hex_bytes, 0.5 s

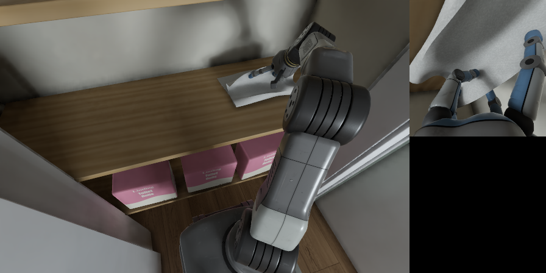R 252 424 584, -5 80 60, -22 -59 77, 1, tips 0 -5 122, 90 0 113, 0 9 123, -59 0 123. Camera 1338, 0 82 57, 100 0 0

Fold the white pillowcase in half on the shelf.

82783995C8768107FDFFF800800800800800800800800800800800800
